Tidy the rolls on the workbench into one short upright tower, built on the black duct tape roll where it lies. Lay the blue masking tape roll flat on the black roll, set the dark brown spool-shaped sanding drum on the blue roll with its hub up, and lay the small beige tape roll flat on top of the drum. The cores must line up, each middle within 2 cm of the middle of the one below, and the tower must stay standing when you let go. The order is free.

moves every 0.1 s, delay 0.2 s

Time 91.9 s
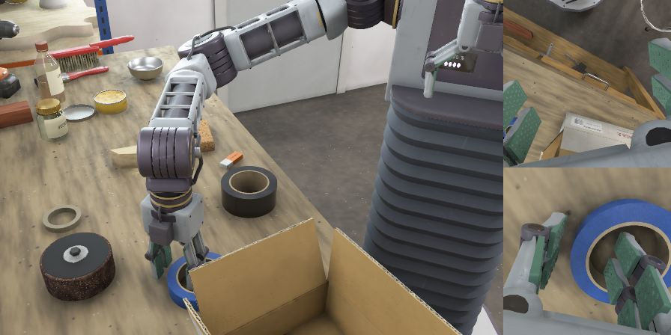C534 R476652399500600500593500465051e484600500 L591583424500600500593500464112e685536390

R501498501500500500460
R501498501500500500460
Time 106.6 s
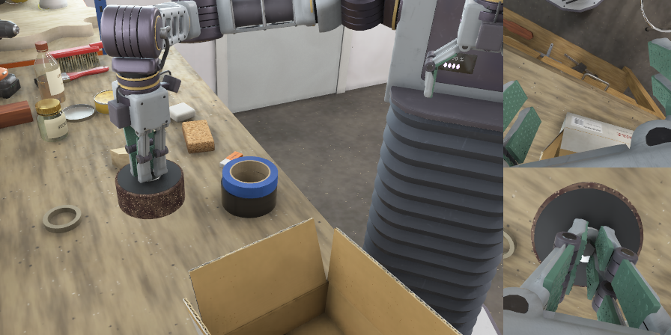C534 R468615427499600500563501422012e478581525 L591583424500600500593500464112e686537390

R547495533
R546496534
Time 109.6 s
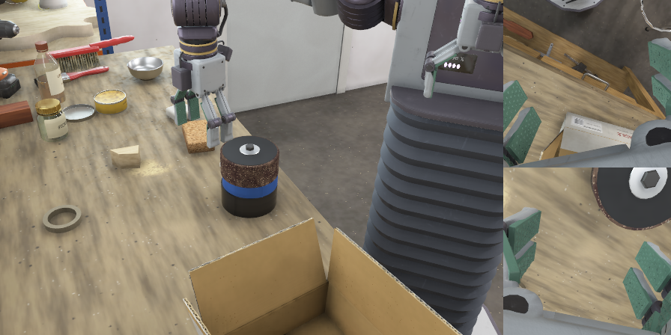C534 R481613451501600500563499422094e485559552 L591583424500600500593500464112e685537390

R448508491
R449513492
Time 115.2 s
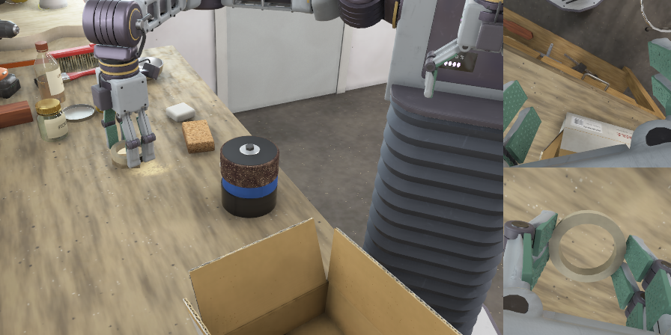C534 R456617444499600500563501422068e481567543 L591583424500600500593500464112e686536390

R553491511
R553495512
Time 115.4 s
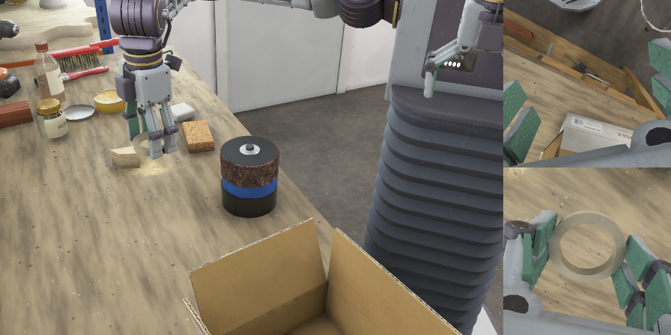C534 R466615446499600500563501422068e483563547 L591583424500600500593500464112e686537390

R553496513
R553498513
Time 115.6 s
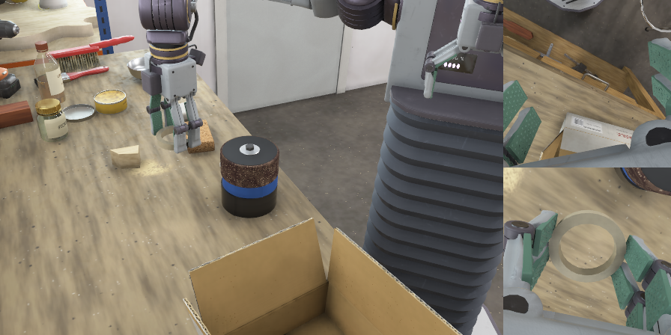C534 R477614449499600500563501422068e484560550 L591584424500600500593500464112e686537390

R552501513e502498505
R549505511
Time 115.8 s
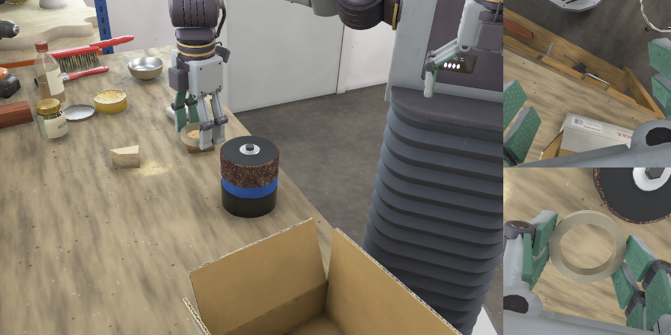C534 R485613450499600500563501422068e485559551 L591583424500600500593500464112e686537390

R536512507
R521521504
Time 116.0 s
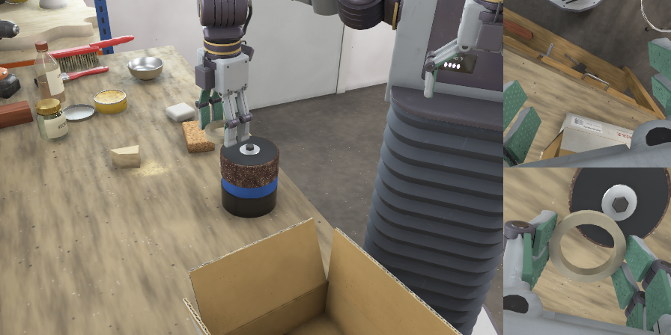C534 R496614453499600500563501422068e486558553 L591583424500600500593500464112e685537390

R509520502
R502513501500500500522
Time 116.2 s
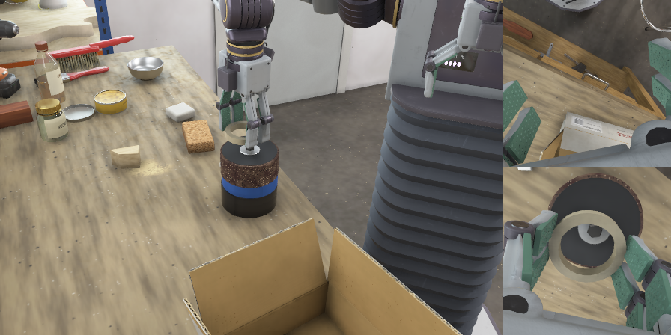C534 R504616454499600500563501422068e486558553 L591583424500600500593500464112e685536390

R500505501
R501500501
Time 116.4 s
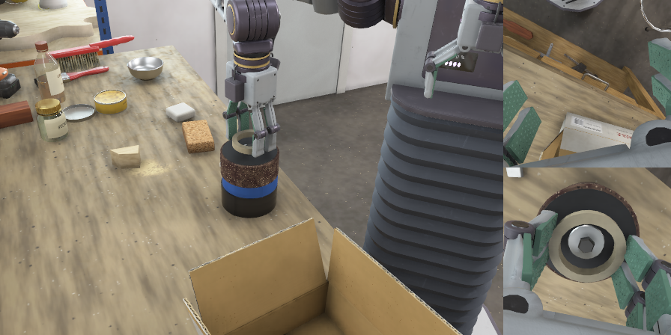C534 R506622455500600500563500422068e485558553 L591584424500600500593500464112e685536390

hold
hold
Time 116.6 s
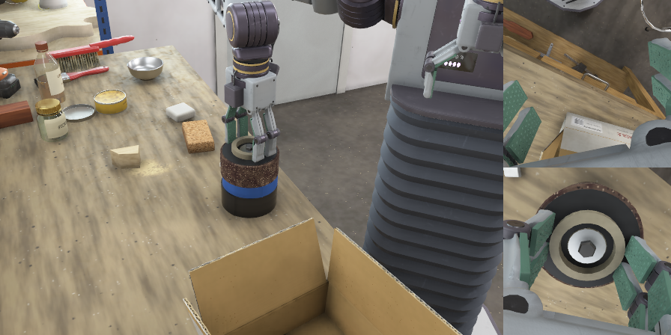C534 R506623455500600500563500422087e485558553 L591583424500600500593500464112e685536390

hold
R501487500
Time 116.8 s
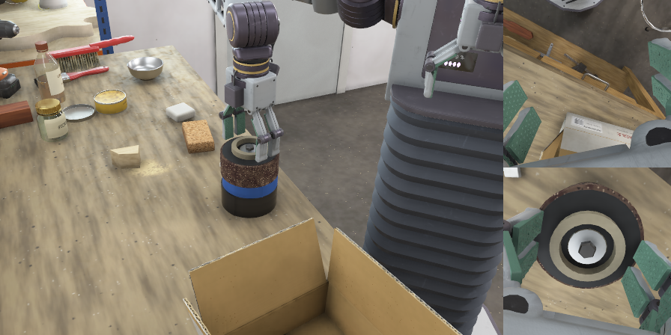C534 R506623455500600500563500422090e485558553 L591583424500600500593500464112e685536390

R500475501
R494463504
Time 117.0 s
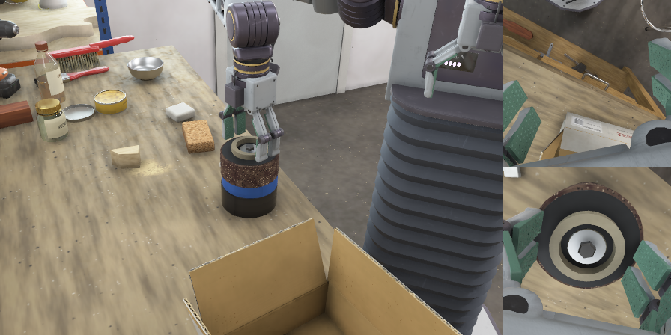C534 R506623455500600500563500422090e486558553 L591583424500600500593500464112e685536390

R487458509
R477462515
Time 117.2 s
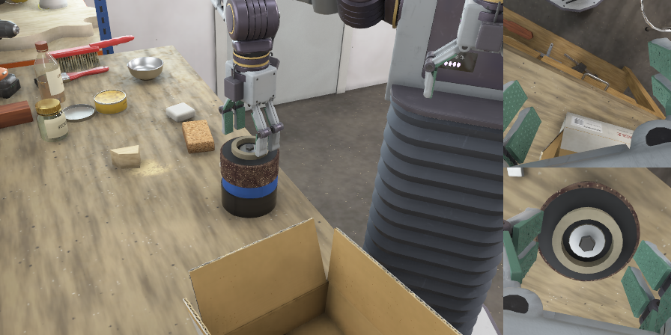C534 R506618455500600500563500422090e486558553 L591583424500600500593500464112e685536390

R470471519
R472481517
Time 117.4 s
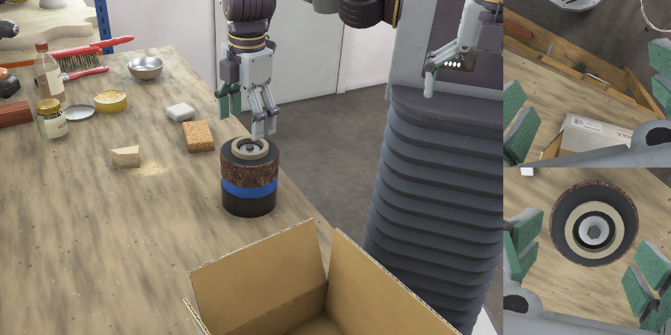C534 R502608457500600500563500422090e489554558 L591583424500600500593500464112e685536390

R479488512
R489493507
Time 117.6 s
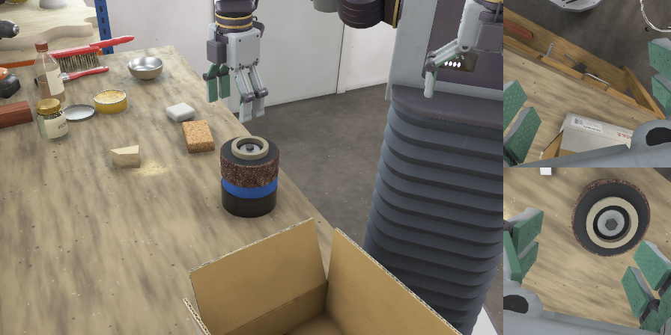C534 R497604460500600500563500422090e491552561 L591583424500600500593500464112e685536390

hold
hold
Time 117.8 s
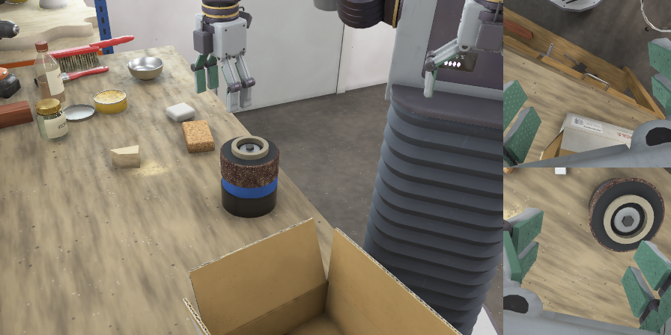C534 R492601463500600500563500422090e493550563 L591583424500600500593500464112e685536390

hold
hold
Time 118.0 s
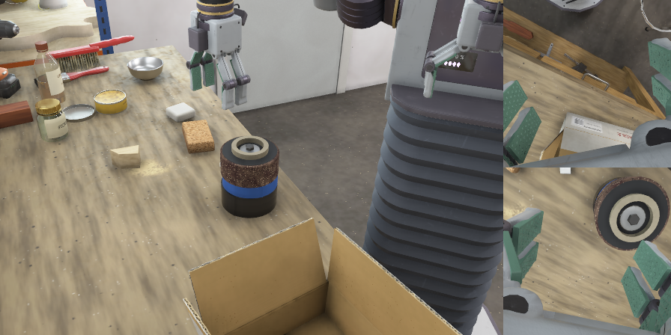C534 R491601463500600500563500422090e493549564 L591583424500600500593500464112e686536390

hold
hold
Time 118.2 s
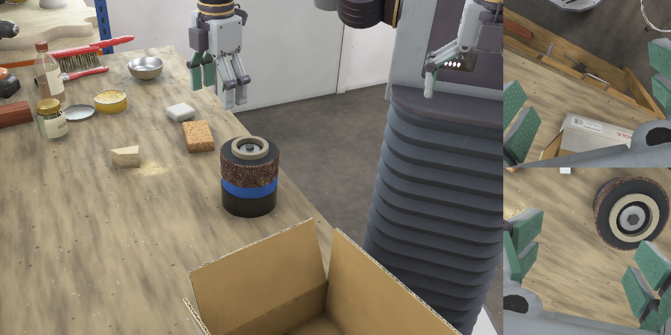C534 R491601463500600500563500422090e493549564 L591583424500600500593500464112e686536390

hold
hold
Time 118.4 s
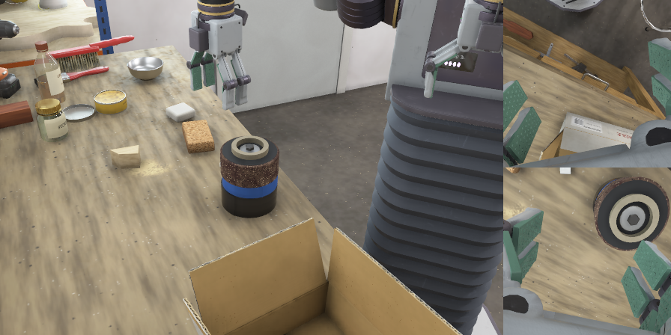C534 R491601463500600500563500422090e493549564 L591583424500600500593500464112e685536390

hold
hold
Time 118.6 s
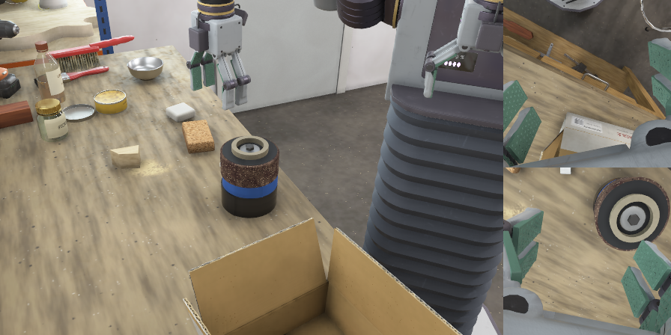C534 R491601463500600500563500422090e493549564 L591583424500600500593500464112e685536390

hold
hold
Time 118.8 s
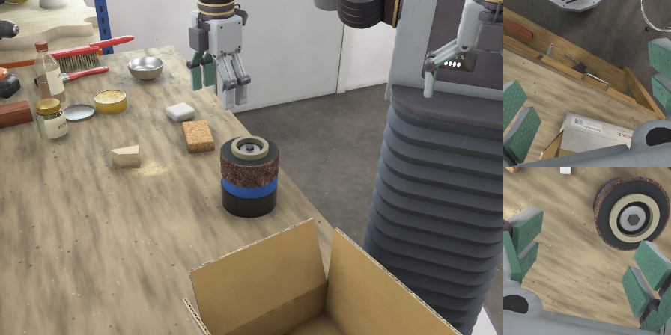C534 R491601463500600500563500422090e493549564 L591583424500600500593500464112e685536390

done
